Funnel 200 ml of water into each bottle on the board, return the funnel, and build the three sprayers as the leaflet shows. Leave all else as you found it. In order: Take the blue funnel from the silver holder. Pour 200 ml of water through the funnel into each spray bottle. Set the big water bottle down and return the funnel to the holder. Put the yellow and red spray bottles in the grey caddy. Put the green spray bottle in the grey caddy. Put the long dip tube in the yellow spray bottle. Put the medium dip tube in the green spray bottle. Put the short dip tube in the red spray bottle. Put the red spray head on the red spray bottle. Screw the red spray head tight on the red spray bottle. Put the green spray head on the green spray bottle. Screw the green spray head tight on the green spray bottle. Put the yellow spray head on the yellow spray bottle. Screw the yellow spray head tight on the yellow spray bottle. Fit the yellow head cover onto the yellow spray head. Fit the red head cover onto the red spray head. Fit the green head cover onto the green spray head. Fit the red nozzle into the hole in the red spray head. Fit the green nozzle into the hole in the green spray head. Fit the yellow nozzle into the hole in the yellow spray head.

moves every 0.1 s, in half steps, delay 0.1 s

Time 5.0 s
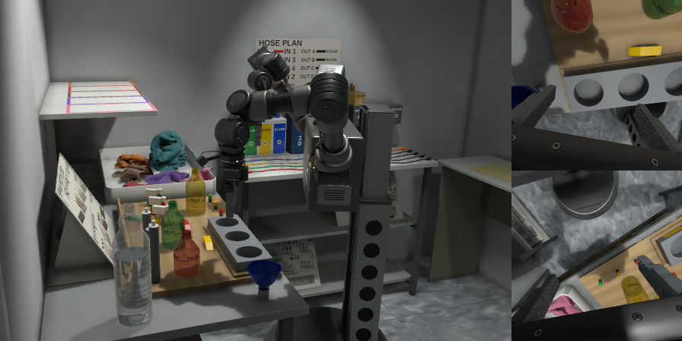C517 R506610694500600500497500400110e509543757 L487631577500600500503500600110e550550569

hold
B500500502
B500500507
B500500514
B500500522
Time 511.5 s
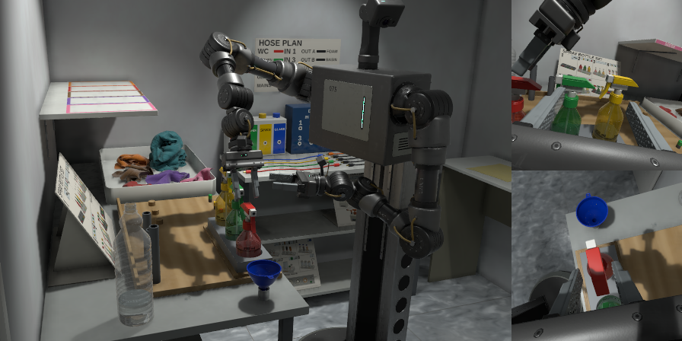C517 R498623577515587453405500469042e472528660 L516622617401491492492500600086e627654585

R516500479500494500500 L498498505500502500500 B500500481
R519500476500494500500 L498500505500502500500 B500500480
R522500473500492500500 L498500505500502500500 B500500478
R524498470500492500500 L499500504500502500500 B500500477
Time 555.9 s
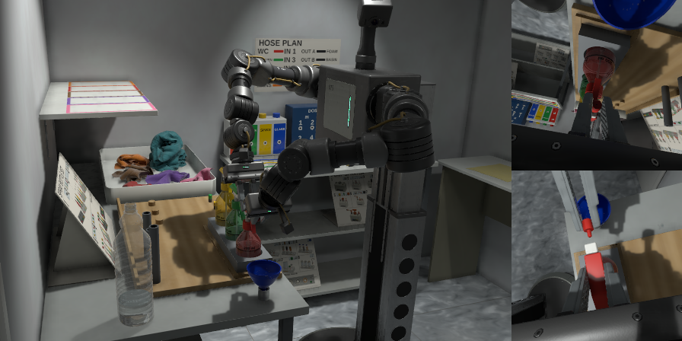C517 R500630574516587453406500467021e489542664 L505632558477570567406500467014e582563499

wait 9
L499500504
L498500507
L499500509
L498500507
L498500507
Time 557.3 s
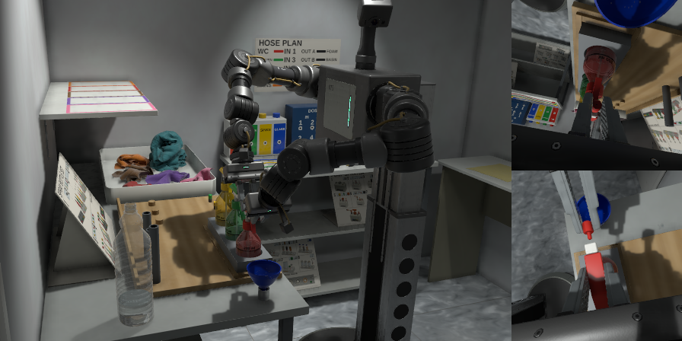C517 R500630574516587453406500467021e489542664 L505632559477570567406500467014e582564500

L496498508
L496498508
L498500507
L498500507
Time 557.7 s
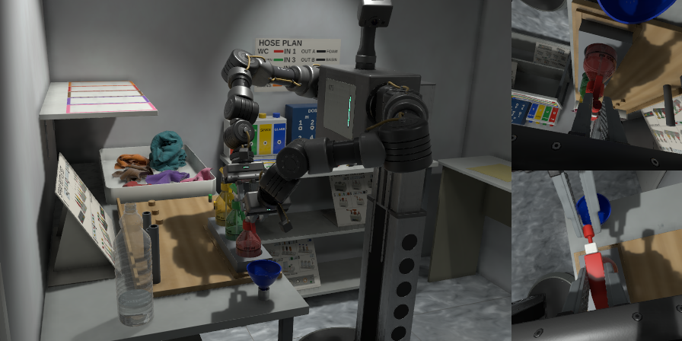C517 R500630574516587453406500467021e489542664 L505631560477570567406500467014e581564500

L498500507
L500500500
hold
hold
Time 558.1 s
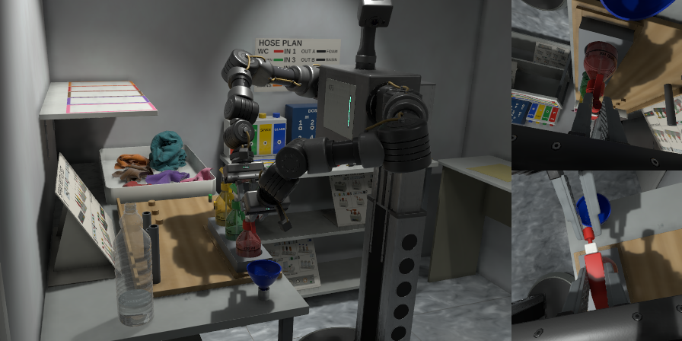C517 R500630574516587453406500467021e489542664 L504631561477570567406500467014e581564500

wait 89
L500502500
hold
hold
L499504504
L498504507
L499504509
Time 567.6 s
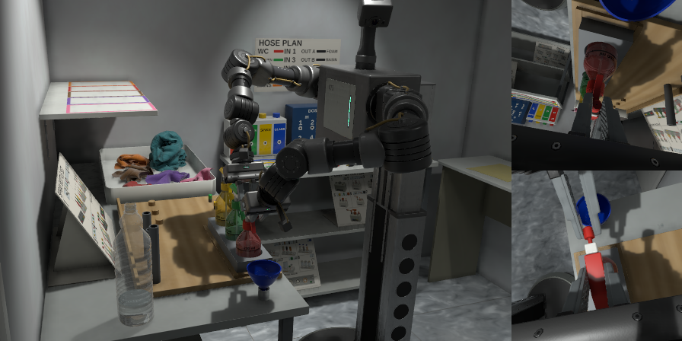C517 R500630574516587453406500467021e489542663 L505631561476570568406500467014e581564500

L497502510
L499502509
L499504509
L497504510
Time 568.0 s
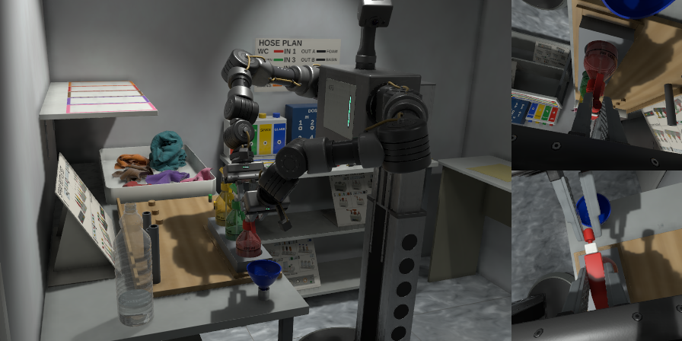C517 R500630574516587453406500467021e489542664 L504631562476570567406500467014e580564500

R500500500 L500500500500500500500
L500502500
L500502500
hold
hold
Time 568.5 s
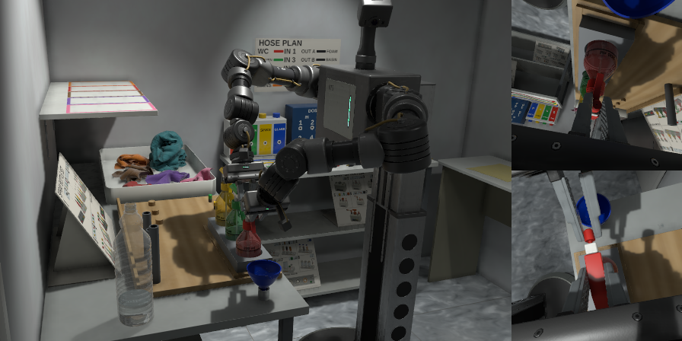C517 R500630574516587453406500467021e489542664 L504631562476570568406500467014e581564500

hold
hold
hold
hold
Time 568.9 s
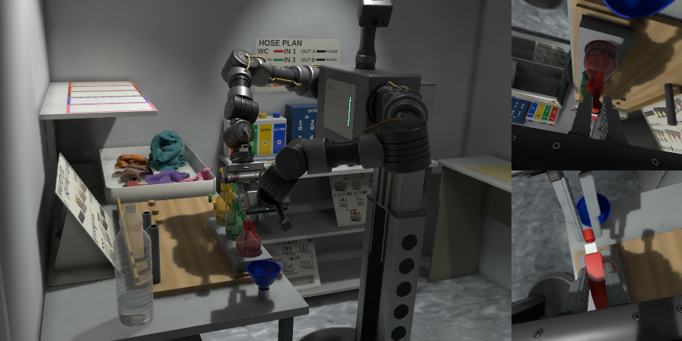C517 R500630574516587453406500467021e489542664 L504631562476570568406500467014e581564500

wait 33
L499502503
L499502504
L498504507
L496504508
L497502510
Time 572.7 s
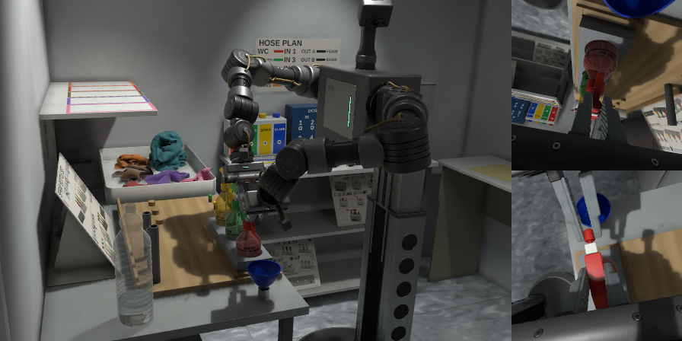C517 R500630574516587453406500467021e489542664 L504631562476570568406500466014e580564500

L497502510
L496502512
L496502512
L496502514
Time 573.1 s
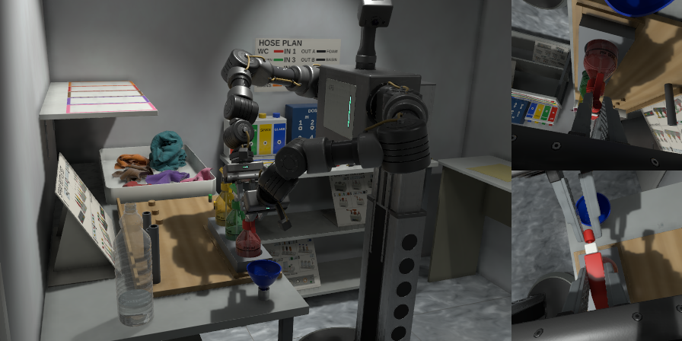C517 R500630574516587453406500467021e489542664 L504631563476570567406500466014e580564500

L495504515500502500500
L495504515
R501500497 L496504512
L496504514
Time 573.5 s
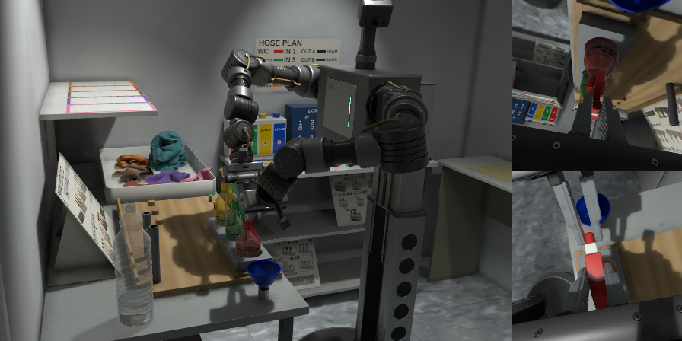C517 R500630574516587453406500467021e489542664 L504631564477570567406500467014e579564500

L495504515
L495504517
L493504517
hold
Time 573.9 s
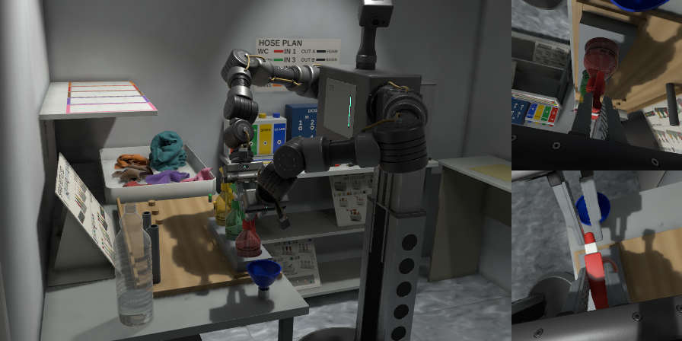C517 R500630575516587453406500467021e488542665 L503631564476570567406500467014e579564500

R498500501 L498500501500500500500
L498502501
hold
L501502502
